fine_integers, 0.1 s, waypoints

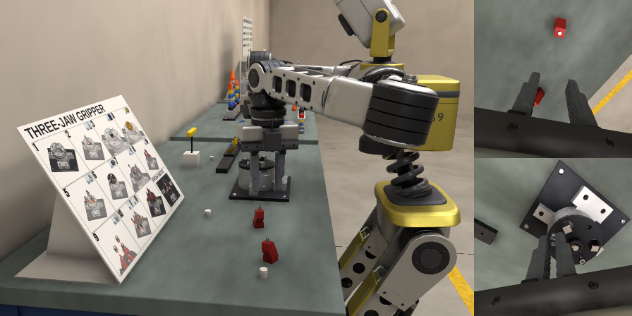R 341 -61 987, 0 0 -100, -74 68 0, 9. L 296 300 980, 0 0 -100, -95 -30 0, 36. Base. Camera 242 1135 1257, 13 -96 -26, -99 -13 0
34121,-6068,98734,12620,-28764,12,883,29556,30012,97978,25322,-18553,20,3595,0,0,0

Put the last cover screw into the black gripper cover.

32972,-4084,98830,15897,-27096,30,0,29560,30017,97976,25240,-18660,-71,3595,39,2,-4
